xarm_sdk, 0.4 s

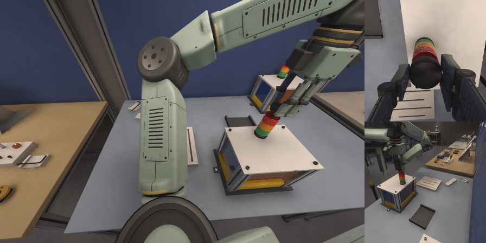R 425 -360 293, -1 6 -100, -96 26 2, 38. Base. Camera 235 -22 500, 69 -19 -70, -27 -96 0
arm.set_servo_cartesian([424.9, -360.4, 292.8, 178.8, 3.4, -105.3])
arm.set_gripper_position(269)
base.move(0.0, 0.0, 0.0)

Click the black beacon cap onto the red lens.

arm.set_servo_cartesian([425.8, -359.0, 281.6, 178.8, 4.1, -105.2])
arm.set_gripper_position(183)
